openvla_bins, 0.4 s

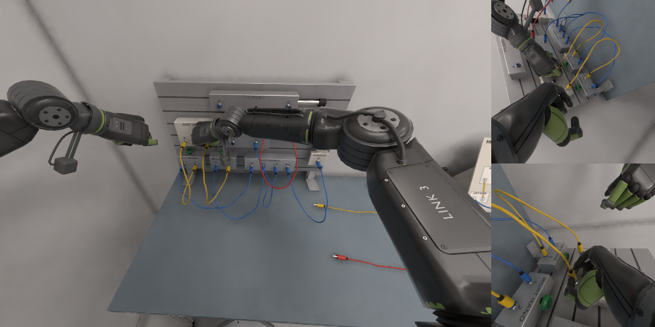R -143 -69 617, -4 15 99, -100 -5 -3, 2, tips 20 34 106, 19 57 107, 7 45 63, -10 43 56, -22 42 51. L -328 -60 500, -41 13 90, -91 1 -41, 11, tips 17 -28 106, 17 -65 108, 6 -44 74, -10 -40 66, -21 -39 60. Base. Head 0 40. Camera 1441, 0 -76 -65

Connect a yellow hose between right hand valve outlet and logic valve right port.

128 130 125 128 128 128 0 128 128 128 128 128 128 128 128 128 128 128 128 128 128 128 128 128 128 128 128 128 29 128 128 128 128 128 128 128 128 128 128 128 128 128 128 128 128 128 128 128 128
